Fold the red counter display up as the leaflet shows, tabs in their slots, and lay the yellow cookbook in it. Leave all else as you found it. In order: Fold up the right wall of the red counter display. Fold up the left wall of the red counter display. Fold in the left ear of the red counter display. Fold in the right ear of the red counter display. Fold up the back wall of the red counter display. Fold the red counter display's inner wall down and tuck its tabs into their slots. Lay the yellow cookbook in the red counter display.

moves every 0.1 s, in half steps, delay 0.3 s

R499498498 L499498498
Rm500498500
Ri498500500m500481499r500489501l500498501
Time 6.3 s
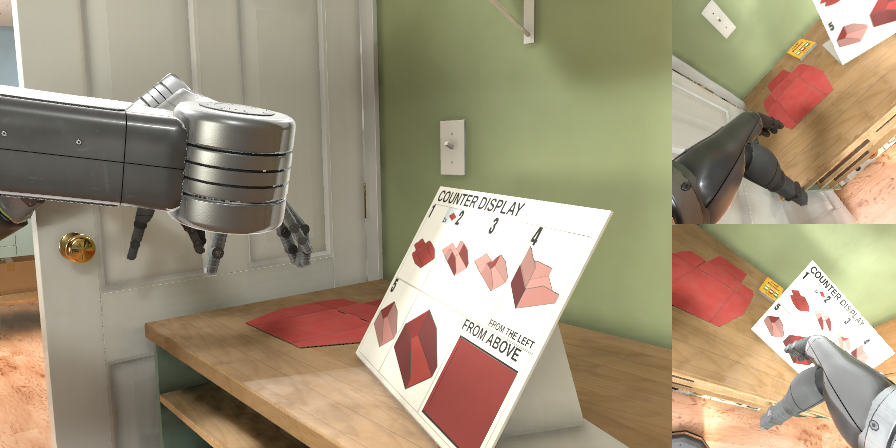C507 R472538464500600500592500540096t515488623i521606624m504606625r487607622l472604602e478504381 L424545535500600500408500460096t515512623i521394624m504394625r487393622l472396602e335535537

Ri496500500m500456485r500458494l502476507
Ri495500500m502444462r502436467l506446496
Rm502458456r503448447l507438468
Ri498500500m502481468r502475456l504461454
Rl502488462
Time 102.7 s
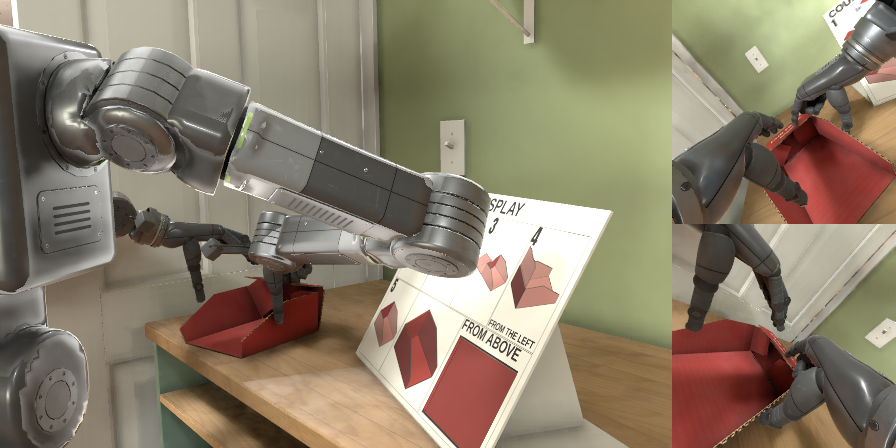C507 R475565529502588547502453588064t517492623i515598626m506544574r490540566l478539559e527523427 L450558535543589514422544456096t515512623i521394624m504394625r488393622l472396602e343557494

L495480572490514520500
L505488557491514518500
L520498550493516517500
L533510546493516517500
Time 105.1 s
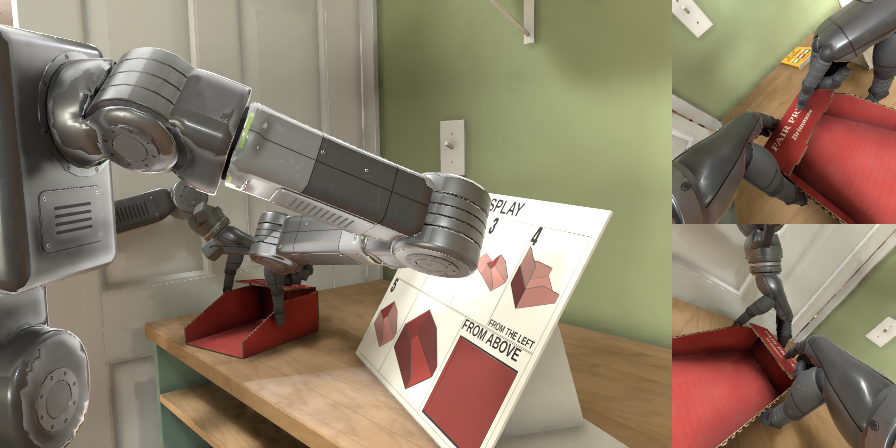C507 R475566529502589546502454589063t517492623i515596626m506544574r490540566l478539559e527523428 L461570553511599494404508473096t515512623i521393624m504394625r488393622l472396602e367535512

Ri501501500
Lt501499500
Ri500498501 Lt501498500
Lt501497500
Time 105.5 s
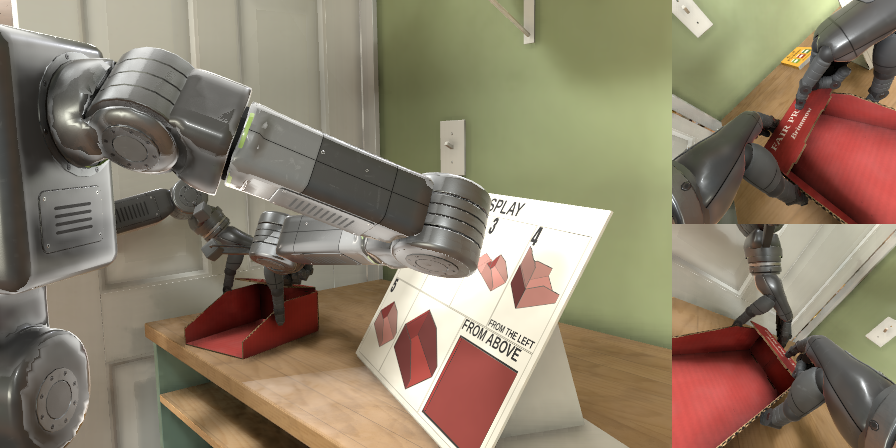C507 R475566529502589546502454589064t517492623i515598625m506544574r490540566l478539559e527523428 L461570553511599494404508473096t516512622i521395624m504394625r488393622l472396602e367535512

Ri500497501 Lt502497501
L497498499i500502500
Lt501498501i500503500
hold
Li500504501
hold
Li500505502
Ri500499500 Li500506502
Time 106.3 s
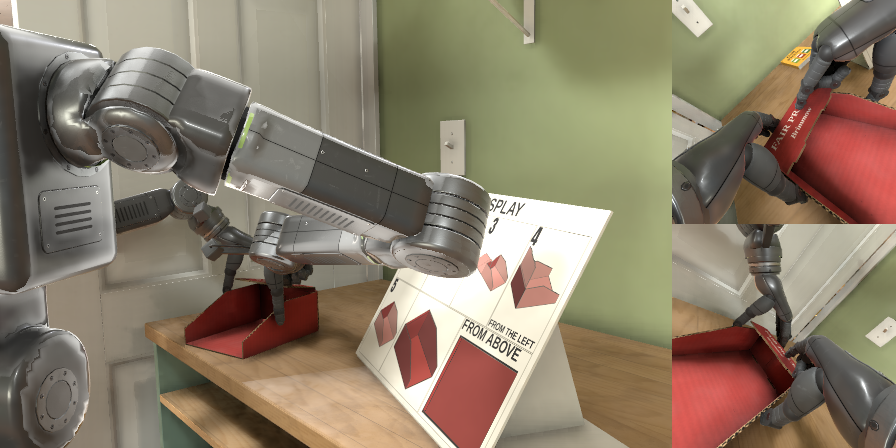C507 R475566529502589546502454589064t517492623i515597626m506544574r490540566l478539559e527523428 L461570553510599494404508473096t516510623i521398625m504394625r488393622l472396602e367535512

Lt500498500i500507502
Li499507502
Li499506501
Lt501498501i500505501
hold
Li501503501
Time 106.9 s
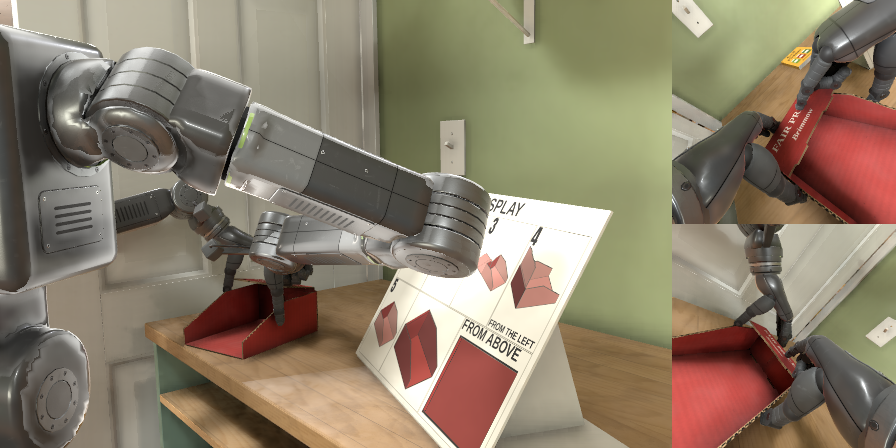C507 R475566529502589546502454589064t517492623i516598626m506544574r490540566l478539559e527523428 L461570553510599494404508473096t515509623i520402626m504394625r488393622l472396602e367535512

hold
Lt501498500i500503500
Ri500498500 Li500503500
Li500502500
hold
Ri500498501 Lt502499500
Ri500497501 Li501501501
Li501502501
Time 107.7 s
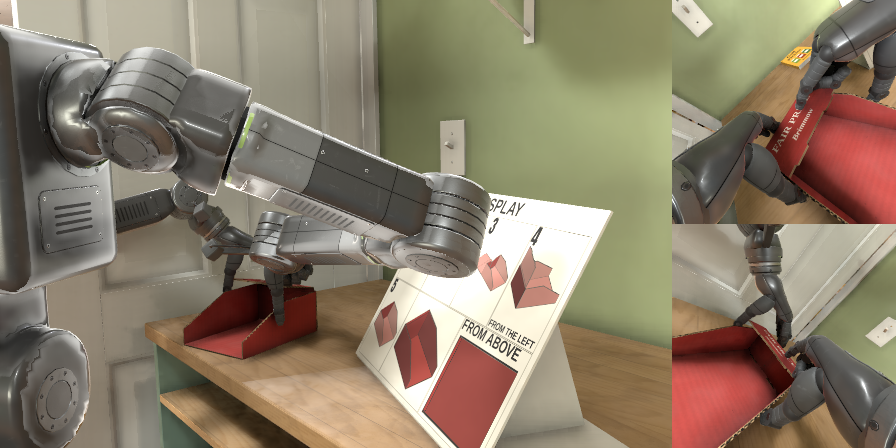C507 R475566530502589546502454589064t517492623i516597626m506544574r490540566l478539559e527523428 L461570553510599494404508473095t515509623i520404626m504394625r488393622l472396602e367535512

hold
hold
Li501502500
hold
Li500501500
Li500502500
Li500502501
hold
Li500502501
Li500501500
hold
Li501500500
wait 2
R485504493490506501500
R473510488479512501500e493504534
R473514488475512500500e491500541 Li500500499
